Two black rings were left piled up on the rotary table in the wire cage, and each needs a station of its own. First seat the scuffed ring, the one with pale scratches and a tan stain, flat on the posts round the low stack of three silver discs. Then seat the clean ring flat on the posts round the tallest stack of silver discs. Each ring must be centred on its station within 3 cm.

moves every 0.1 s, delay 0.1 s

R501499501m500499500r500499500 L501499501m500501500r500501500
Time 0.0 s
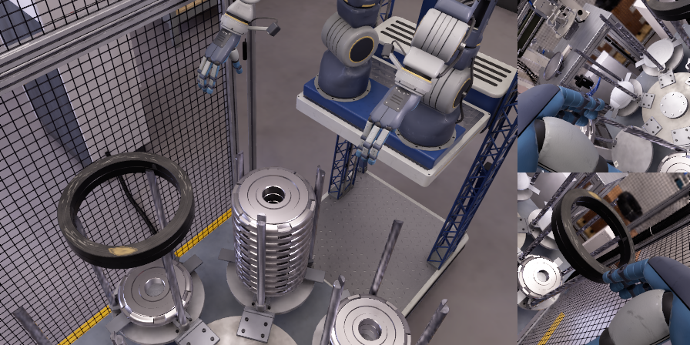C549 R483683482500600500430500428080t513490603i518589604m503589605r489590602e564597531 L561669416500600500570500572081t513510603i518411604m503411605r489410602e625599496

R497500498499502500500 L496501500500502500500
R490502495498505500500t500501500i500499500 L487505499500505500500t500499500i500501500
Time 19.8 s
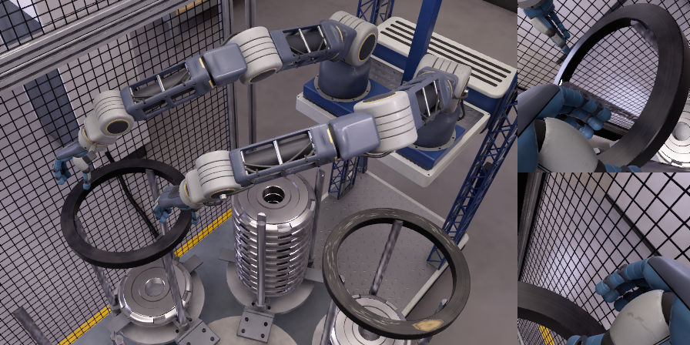C549 R397718431491595470404500527046t513511605i517569605m504571605r489570602e501660471 L461718407500600500594500466050t513491604i517429605m504428605r489430602e562656415

R502515501t501511499i500493500m500497500 L501515500t500496500m500502500
R501508501t501523494i500485498m500492499 L501508501t501484497i500509499m500504499
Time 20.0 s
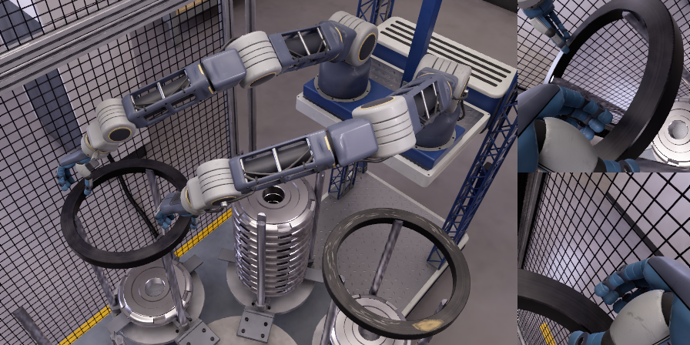C549 R398723431492595470404500527040t513515604i517566605m504568605r489567602e501662471 L461723407500600500594500466042t513487604i517433605m504432605r489432602e562658414

Rt500498500i500501500m500498500 Lt500495500i500503500m500502500
L501499501t499504500i500499500
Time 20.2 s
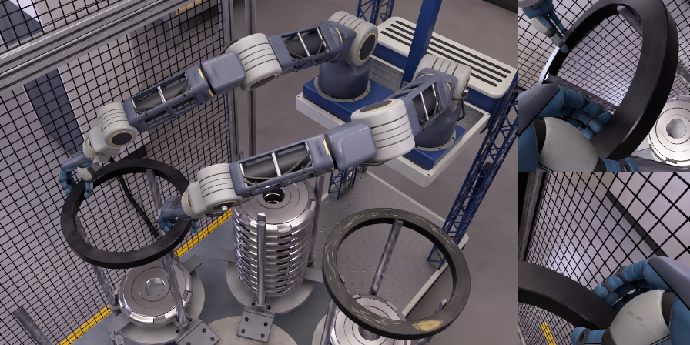C549 R398725430492595470404500527029t513521604i517561605m504566605r489566602e501663470 L461726407500600500594500465037t513483604i517435605m504433605r489433602e561659414

Rt499493501i500501500m499496500r500494500 Lt499505501i500504500m500505500r500506500
Ri500500501m500489500r500488500 Li500511500m500512500r500512500
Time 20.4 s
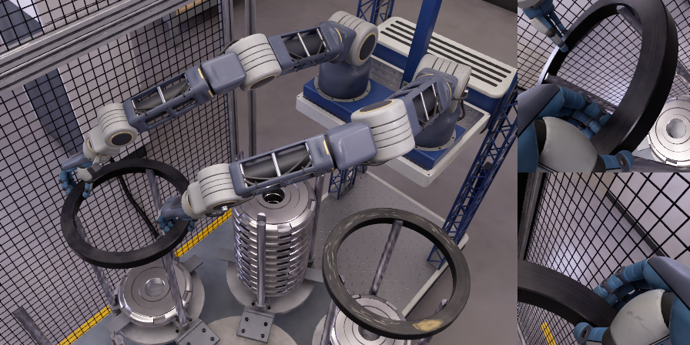C549 R398725431491595470404500527032t513519604i518563605m504564605r489566602e501663470 L461726407500600500594500465032t513480604i517437605m504434605r489434602e561659414

Rt499500500i501500500m500488500r500488500 Lt500501500m500512500r500512500
Ri500499500m500494500r500491500 Li500501500m500512500r500500499
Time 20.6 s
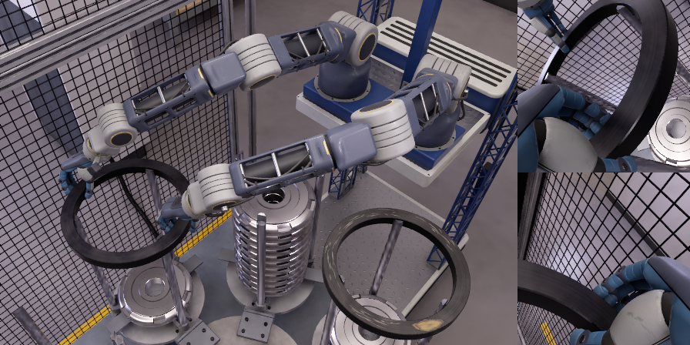C549 R398725431491595470404500527033t513516604i518563605m503560605r489561602e501663470 L461726407500600500594500465032t512484604i517440605m504439605r489438603e561659414

Rt501515497i500491498m500500498r501500500 Lt501493499i500503499m500500499r500503499
Rt503530491i499482496m500496497r500502500 Lt502476494i500511496m500503497r501505498
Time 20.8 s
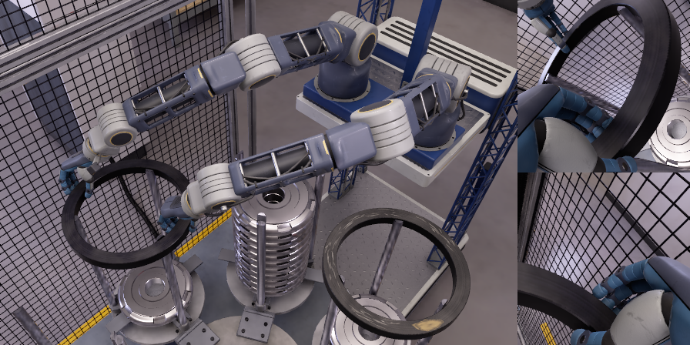C549 R397725431491595470404500527031t512516604i518564605m504556606r489554602e501663471 L461726407500600500594500465028t512484604i517444606m504444606r489442603e561660414

Rt505539483i499478493m500492496 Lt504463486i499520493m500508495r501505499
Rt504534484m500490496r500498499 Lt504463483i499522491m500511495r501506498
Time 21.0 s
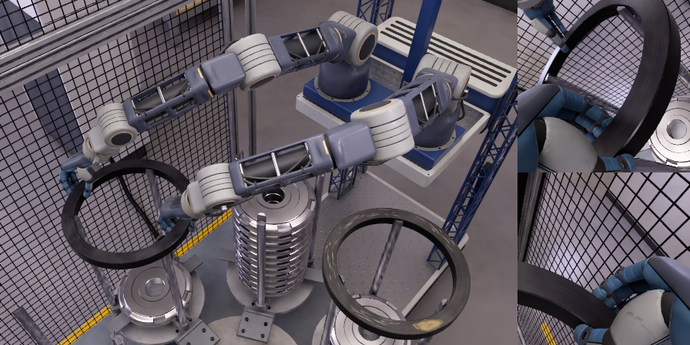C549 R398725431492595470404500527023t512522603i518558604m503558605r490556602e501663470 L461726407500600500594500465024t513480604i518444605m504443605r489441602e561660414

R500497501t505535483i499479492m501486495r501491497 L501498500t504463482i499524490m500513495
R500492501i500478492m501486495 L501492500r500507498
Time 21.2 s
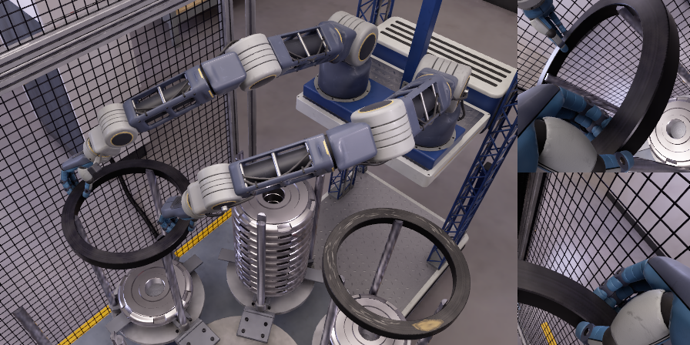C549 R398725430492595470404500527021t512524603i517558605m503558605r489556602e501663470 L461726407500600500594500465022t513478604i516444605m504443605r490441602e561660414

R500485501r501492498 L501485500
R501476501 L502477501
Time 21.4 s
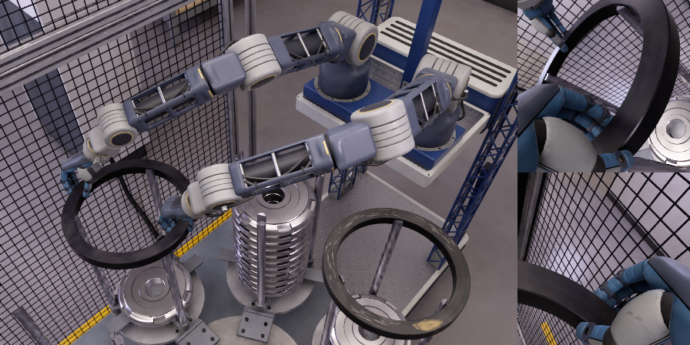C549 R398725430492595470404500527021t512523604i517557604m504557605r490555602e501663470 L461725407500600500594500465022t514478604i521444605m503444605r490441602e561659414

R501472502 L502473502
R501474501 L502475501
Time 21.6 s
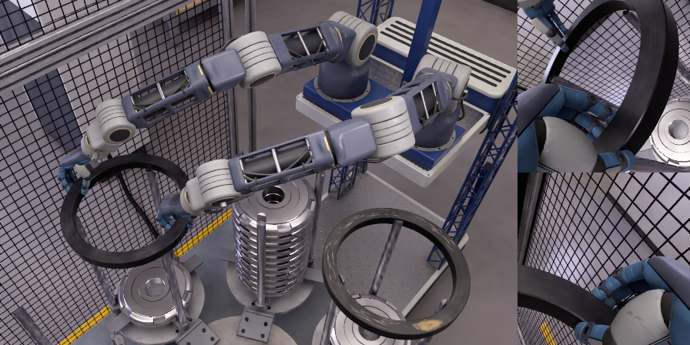C549 R398721430492595470404500527021t513523604i519557605m504556605r490554602e501661471 L461721407500600500594500466022t514479604i523444605m503444605r490441602e562657415

R501479501t504537481i498480492m500488495r500494498 L501480501
R501487501 L501489501
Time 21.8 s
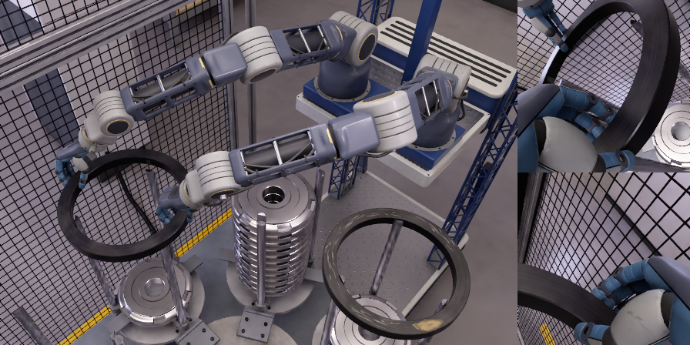C549 R398716430492595470404500527021t513522604i519556605m504556605r490554602e502658472 L461716407500600500594500466022t514479604i523445605m503444605r490442602e562655415

L501494501
Lt503462481i493525489
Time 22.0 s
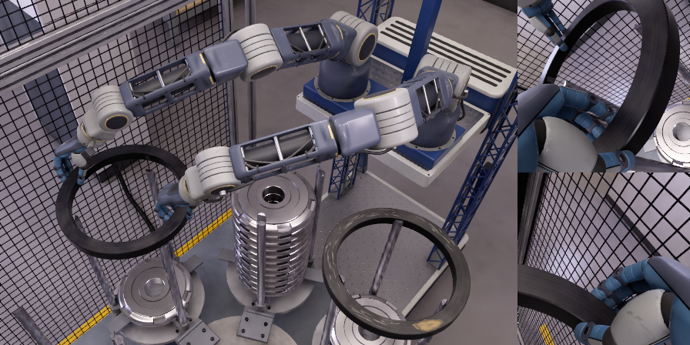C549 R398713430492595470404500527021t513522604i519556605m504556605r490554602e502657472 L461714407500600500594500466022t514479604i523445605m503444605r490442602e562654416

hold
R503498502 L503497501
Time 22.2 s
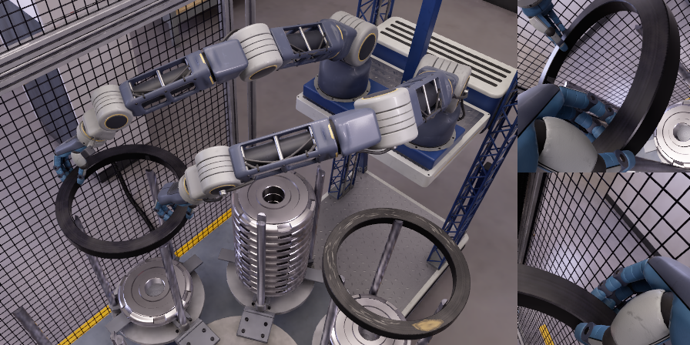C549 R398713430492595470404500527021t512522604i518556605m503556605r490554602e502657472 L461714407500600500594500466022t514479604i523445605m503444605r490442602e562654416

R511497504e512492492 L512497503
R523495506501501501500e524479488 L524497506501500501500
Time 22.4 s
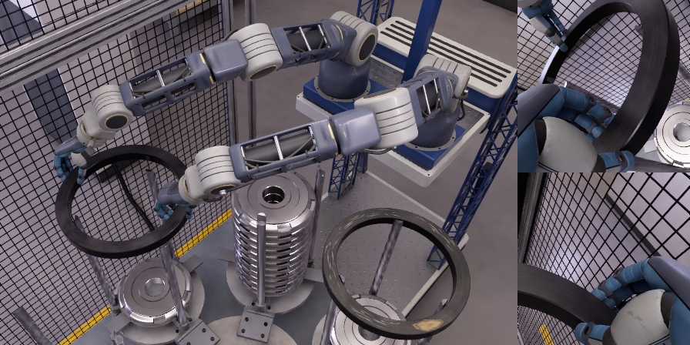C549 R398713431492595470404500527021t512522604i518556605m503556605r490554602e502657472 L461714407500600500594500465022t513479604i521445605m503444605r489442602e562654416

R537493509e535466488 L538497509
R547493512501500502500e542459491 L547495512501500502500
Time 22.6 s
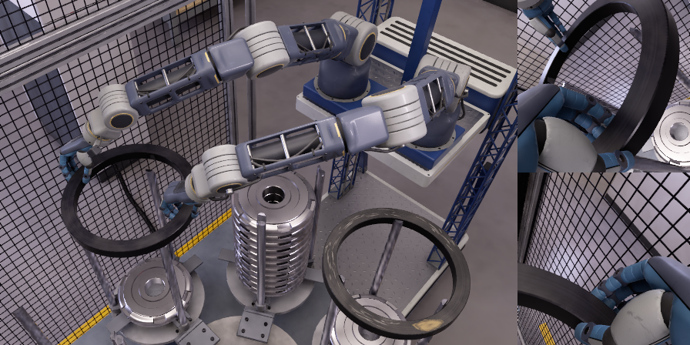C549 R402713431491595470404500528021t512522604i518556605m503556605r490554602e507653469 L466714408499600500594501465022t513479604i521445605m503444605r489442602e567651414

R552493514501500502500 L553495513
R554493514 L554496513501500501500e549478493
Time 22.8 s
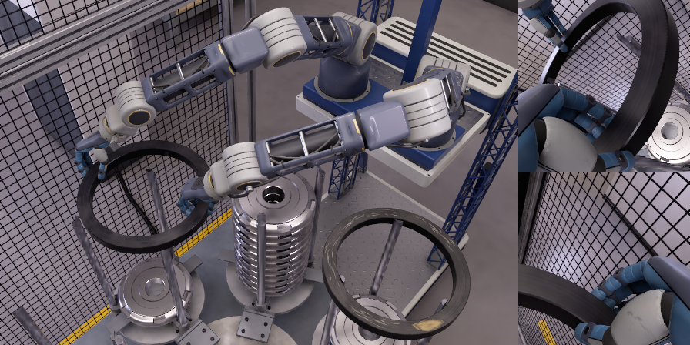C549 R412712434490595471404498528021t512522604i518556605m503556605r490554602e516643468 L475713410498600501594502465022t513479604i521445605m503444605r489442602e577645412

R554493514501500501500 L554497513501500501500
R554493514502500502500 L554497513501500502500
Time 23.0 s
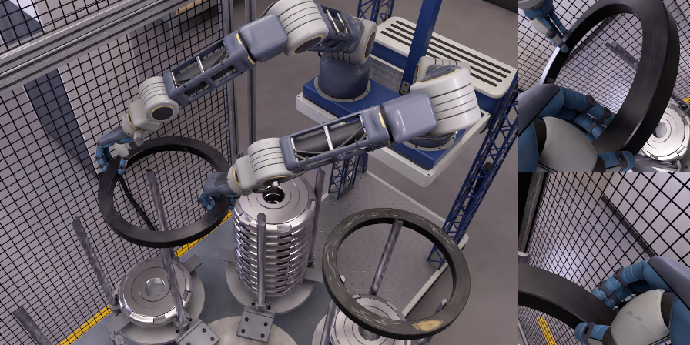C549 R423711437489595471404497528021t512522604i518556605m503556605r490554602e526635467 L487713413497600501594503465022t513479604i521445605m503444605r489442602e587639411

R554493514 L555497514
R554492514501501501500 L555497514501500501500
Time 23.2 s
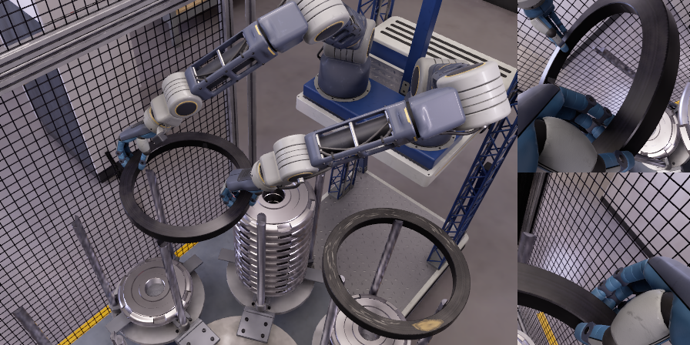C549 R434710440488595472404496527021t512522604i518556605m503556605r490554602e535629468 L498713416496600502594505465022t513479604i521445605m503444605r489442602e598635411

R553492514501501502500 L554497514502500501500
R553493513 L554497513502500502500t505462481m501511496
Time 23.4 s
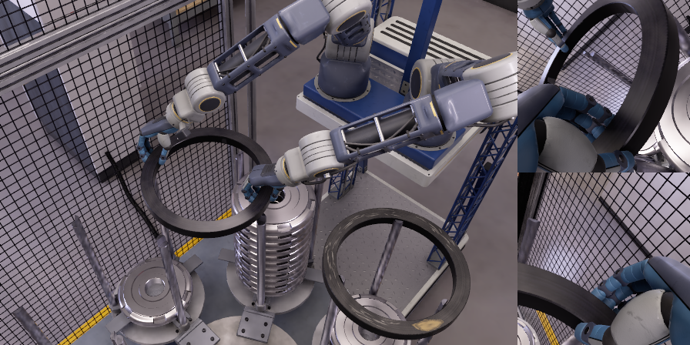C549 R446708442487595473404495528021t512522604i518556605m503556605r490554602e545624469 L509713419495600502594506466022t513479604i521445605m503444605r489442602e608632412

R552496513501500501500 L552499513
R550499513501500501500 L550502513
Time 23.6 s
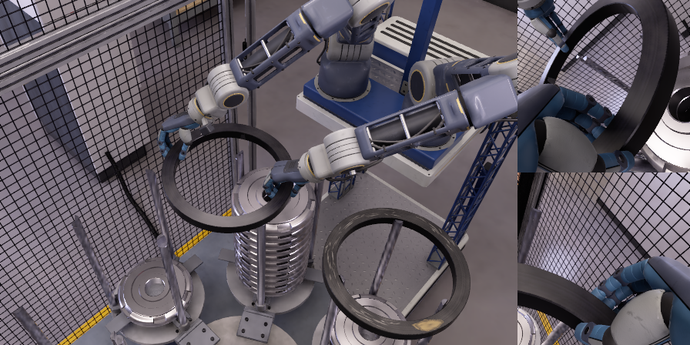C549 R457707445486595473404493528021t512522604i518556605m503556605r490554602e556621470 L521712421493600504594507466022t513479604i521445605m503444605r489442602e619630414

R546503512 L547505512
R542506511 L542507511
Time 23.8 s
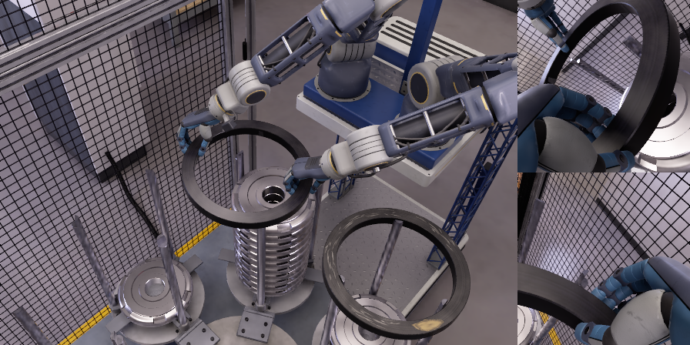C549 R468707448485595474404492527021t512522604i518556605m503556605r490554602e565619471 L531713424493600504594508466022t514479604i521445605m504444605r489442602e629629416

R532506509t505537481m500489496 L533507508
R522505506 L523506506
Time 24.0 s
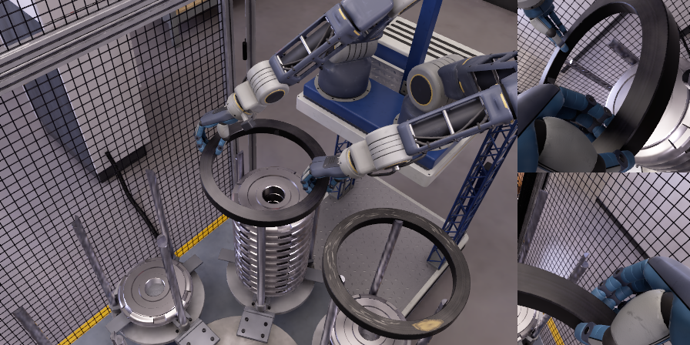C549 R477709450485595474404492527021t512522604i518556605m503556605r490554602e573618473 L540715426493600504594508466022t514479604i521445605m504444605r489442602e637629418

R511502504 L512503504i496526488r501506499
hold
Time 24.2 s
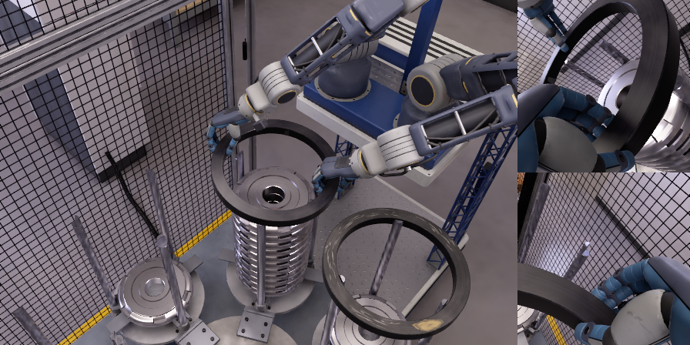C549 R482711451485595474404492527021t512522604i518556605m503556605r490554602e577618473 L545717428493600504594508466022t514479604i521445605m504444605r489442602e641630420

R500498501
hold
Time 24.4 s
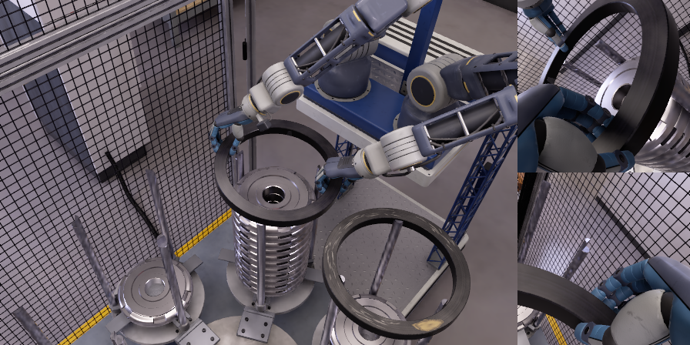C549 R483711451485595474404492527021t512522604i518556605m503556605r490554602e578618473 L546717428493600504593508465022t513479604i519445605m504444605r490442602e642630420

R500499501 L501499501500500501500
R500503501500500501500 L500504501
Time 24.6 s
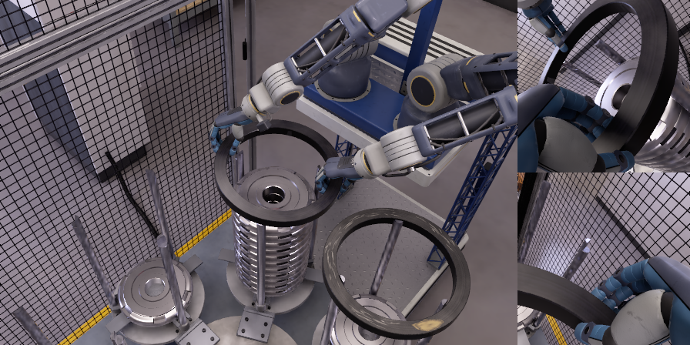C549 R483711451485595474404492527021t512522604i518556605m503556605r490554602e578619473 L546717428493600504593508465022t513479604i519445605m504444605r490442602e642630420

R500508501 L500510501500499501500
R500511502500501501500 L500513501
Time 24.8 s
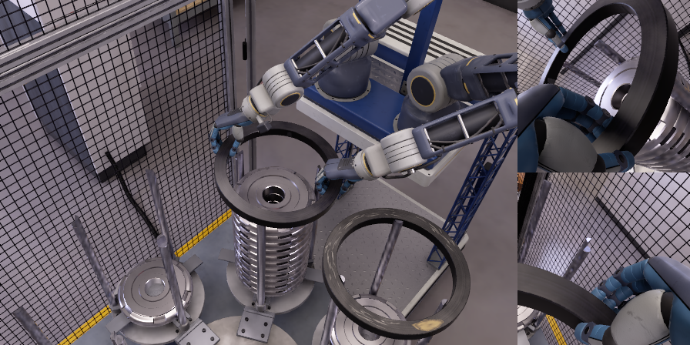C549 R483712451484595474404491527021t512522604i518556605m503556605r490554602e578619473 L546719428492600504593509465022t513479604i519445605m504444605r490442602e642631419

R500512502 L500513502
R497509504 L498509504500500500500i498525489m500510497r501507498
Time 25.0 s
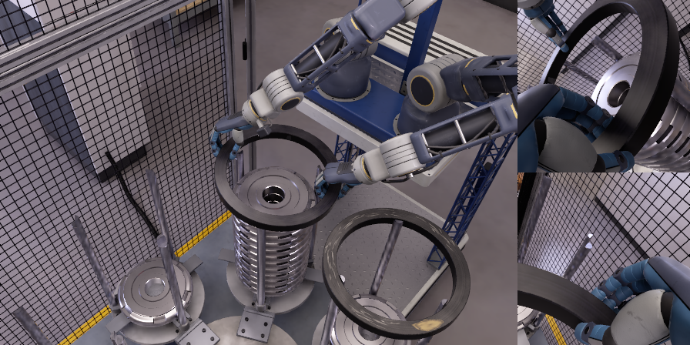C549 R483715451484595474404491528021t512522604i518556605m503556605r490554602e577620471 L546722428491600504594509466022t513479604i519445605m504444605r490442602e641632418

R495505507500500500500 L495504506
R494502507 L495501507
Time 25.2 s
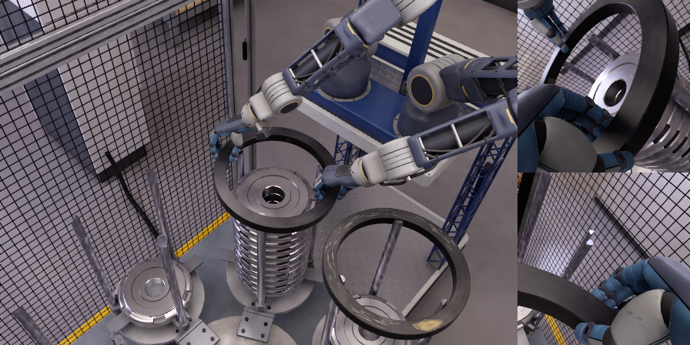C549 R482717452483595474404491528021t512522604i518556605m503556605r490554602e575621470 L545724429491600505593510466022t513479604i519445605m504444605r490442602e639633416

R495503506499500499500 L496499506499500499500
R497509505497500497500 L498499503497500497500
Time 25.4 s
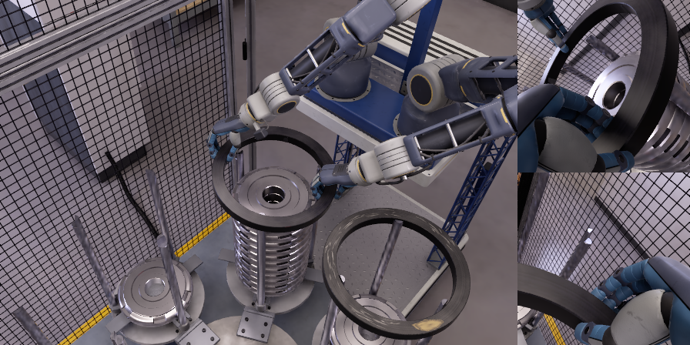C549 R481718453484595474404491527021t512522604i518556605m503556605r490554602e573621470 L544725430492600504593509465022t513479604i519445605m504444606r491442602e637633416

R499514504495500495500 L500499502495499495500
R499514502495500495500 L500500501495499495500
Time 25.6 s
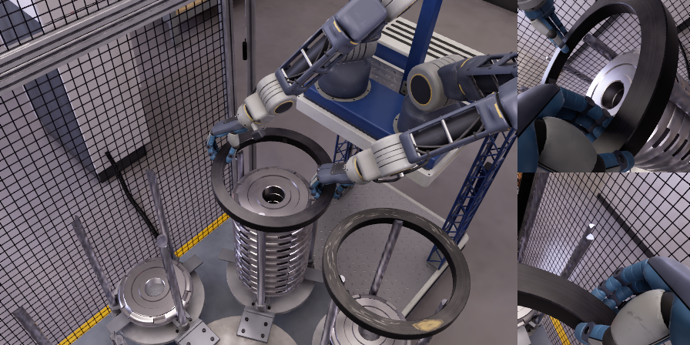C549 R480721454487595472404495527021t512522604i518556605m503556605r490554602e568620471 L544725430494600502594506465022t513479604i519445605m504444606r491442602e634630417

R500510502496500497500 L500500501496500497500
R501505501 L501499500498500498500
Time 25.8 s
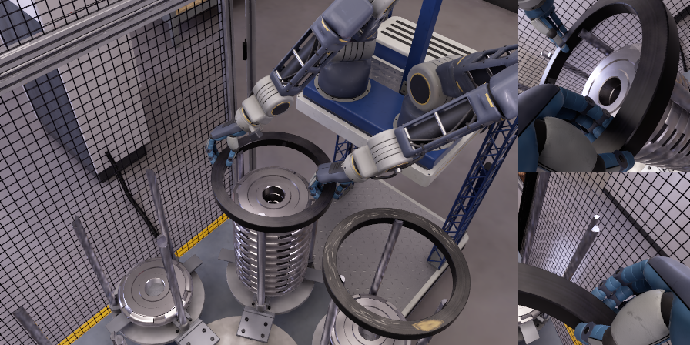C549 R480724454490594468404499528021t512522604i518556605m503556605r490554602e562618472 L544725430498600498594501465022t513479604i519445605m504444606r491442602e630626419

hold
L501499501
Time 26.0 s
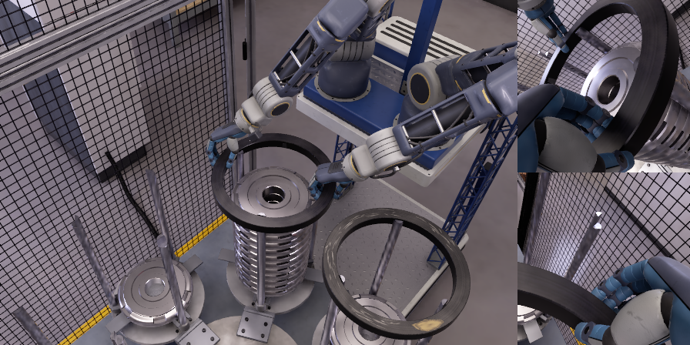C549 R480725454490594468404499527021t513522604i518556605m503556605r490554602e559618473 L544725430499600497594500465022t513479604i519445605m504444606r491442602e628625420

L501499501
R500500501t504529488i498484495m501491497r500496499 L501500501t504470488i498520492m500508497r500505499
Rt501511497i499494498m500497499r500499500 Lt501489497i499507498m500503499r500502500
Rt500499500i500501500m500501500r500501500 Lt500501500i500499500m500499500r500499500
Rt500497500i501503500m500503500r500503500 Lt500503500i501497500m500497500r500497500
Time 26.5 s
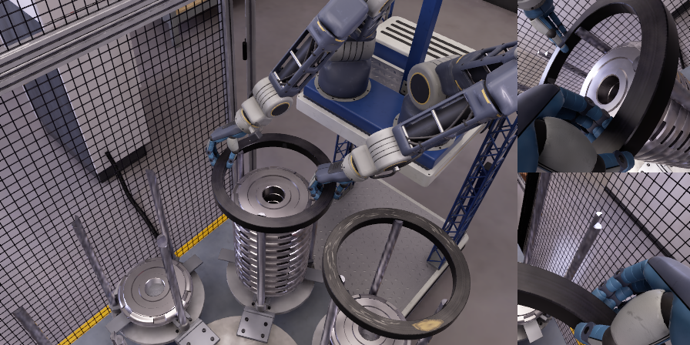C549 R480725454490594468404499527022t513522604i517557605m503556605r489554602e559618473 L544725430499600497594500465023t513479604i518444605m504444606r490442602e628624420

Rt500496500i501505500m500505500r500505500 Lt500505500i501495500m500495500r500495500
Rt500490500i500511500m500510500r500511500 Lt500509500i500489500m500489500r500489500
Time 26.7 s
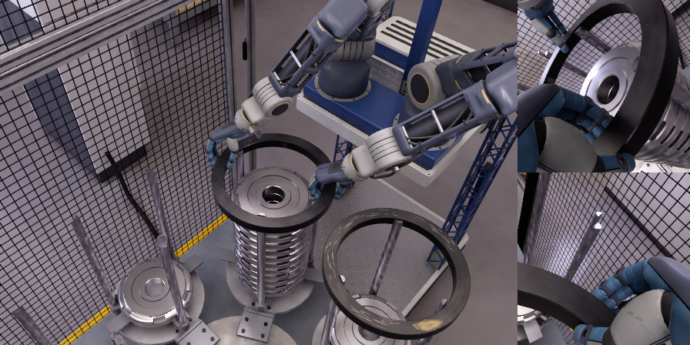C549 R480725454490594468404499527025t513520604i518558605m503557605r490555602e559618473 L544726430499600497594500465026t513481604i518443605m504443606r491441602e628624420

Ri500508500m500507500 Lt500507500m500492500r499492500
Rt500495500i499503500 Lt500503500i499495500m500495499r499497500
